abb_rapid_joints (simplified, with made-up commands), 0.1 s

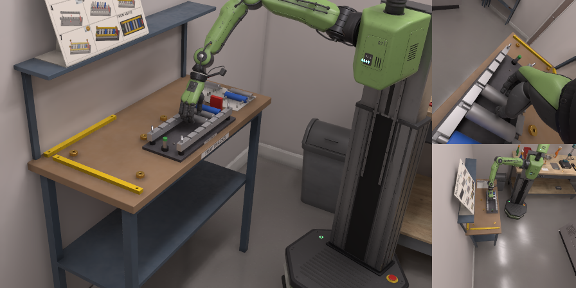R joints -58 118 82 16 104, 463 -495 57, -13 -4 -99, 95 27 -14, 34, tips 15 22 125, 21 71 126, 4 71 126, -12 71 122. Torso joints 746. Base. Camera 1721 820 964, -63 -60 -49, -71 70 5
MoveAbsJ [-58.0,117.8,82.5,15.9,103.7], v10, fine, tool0;
g_MoveTo 34.0;
Set_thumb [15.5,22.1,124.6];
Set_index [21.1,71.2,125.7];
Set_middle [4.3,71.0,125.8];
Set_ring [-12.4,71.2,121.8];
Set_torso [745.9];
Set_base [0.0,0.0,0.0];

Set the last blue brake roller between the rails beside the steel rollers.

MoveAbsJ [-58.0,117.9,82.6,15.7,103.8], v150, fine, tool0;
Set_thumb [15.6,21.9,124.7];
Set_index [21.2,70.9,125.7];
Set_middle [4.4,70.6,125.8];
Set_torso [767.1];
